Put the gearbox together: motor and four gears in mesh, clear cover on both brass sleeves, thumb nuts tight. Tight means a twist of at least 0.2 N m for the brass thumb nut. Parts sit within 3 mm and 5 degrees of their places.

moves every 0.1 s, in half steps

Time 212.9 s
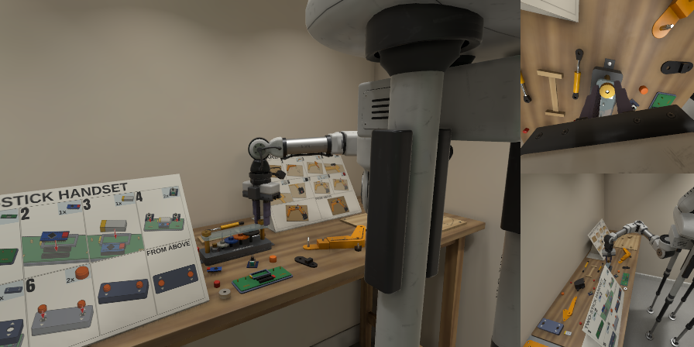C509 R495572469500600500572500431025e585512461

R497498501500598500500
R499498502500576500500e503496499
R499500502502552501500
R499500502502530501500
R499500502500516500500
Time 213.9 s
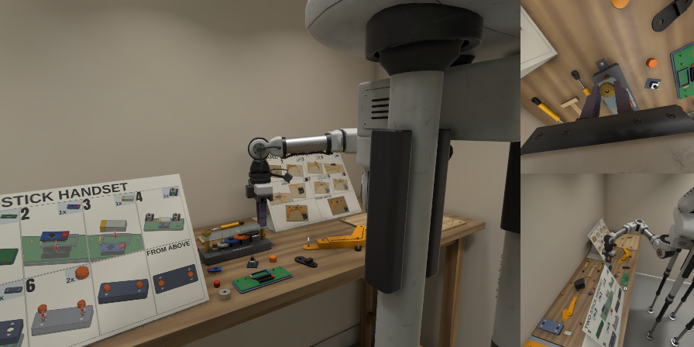C509 R495572469500600500523500403025e585509461

R499500502502504501500
hold
hold
R499500502500504500500
R499500502500508500500
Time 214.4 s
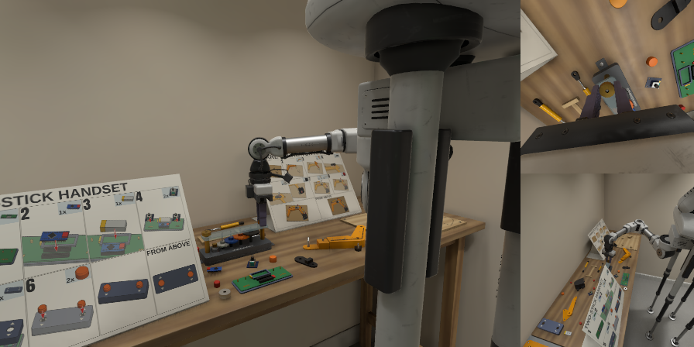C509 R495572469500600500521500402025e585509461

R501500503500508500500
R501500503500508500500
hold
hold
R499500502500502500520
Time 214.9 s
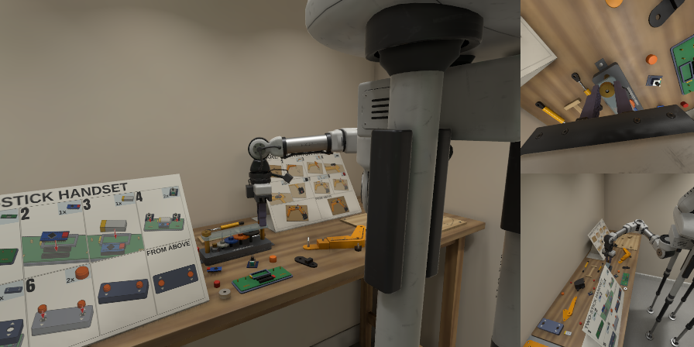C509 R495572469500600500516500401025e585509461

hold
hold
hold
hold
hold
R500496500
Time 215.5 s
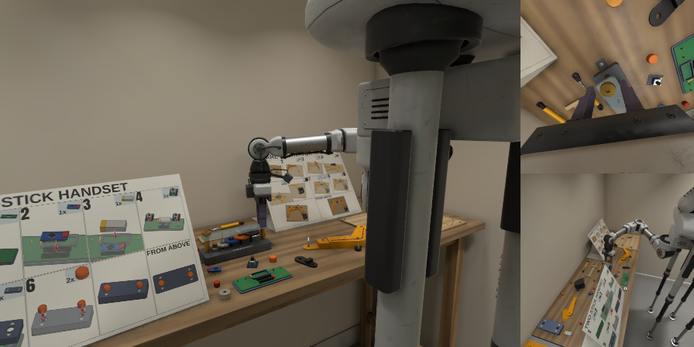C509 R495572469500600500515500401045e585509461

R500482500
R500462500502496501500
R502436496508482502500
R508416489512468502500
R522410468516458504500
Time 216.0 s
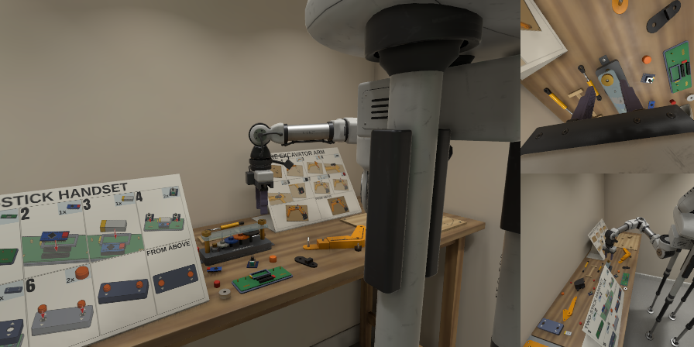C509 R496559468499600505527505404045e587502459

R534416450519452508500
R540438438518454505500e559484466
R541460436514462503500e552500471
R532478449508474502500
R523488467504484502500
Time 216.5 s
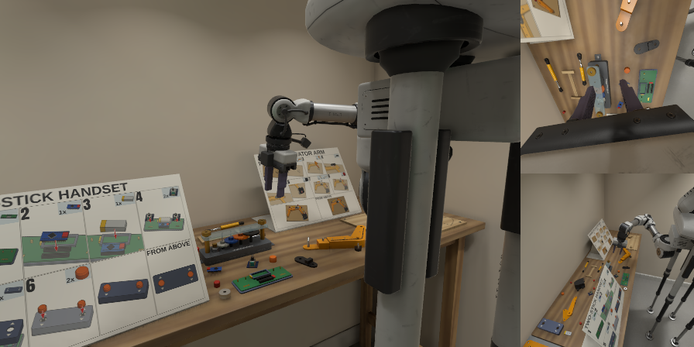C509 R505544454490598517559520422045e601498450

R511494483502492501500
hold
hold
hold
hold
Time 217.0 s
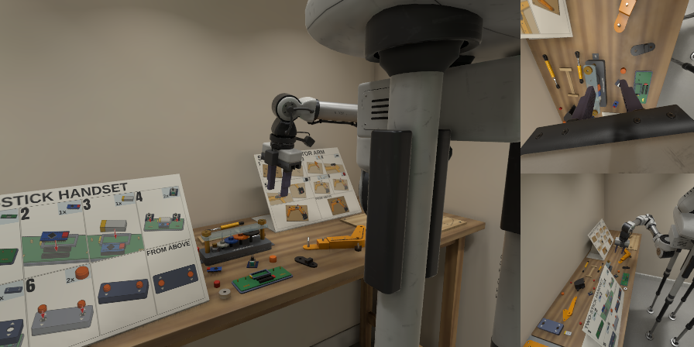C509 R507543452489598518561521424045e602499449

hold
hold
hold
hold
hold
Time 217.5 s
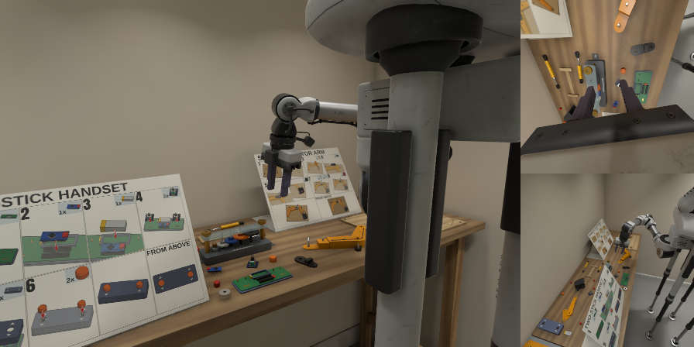C509 R507543452489598517561521424045e602499449

hold
hold
hold
hold
hold
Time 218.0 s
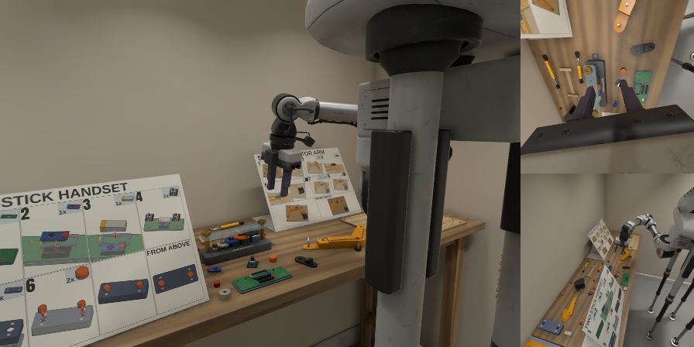C509 R507543452489598517561521424045e602499449

done
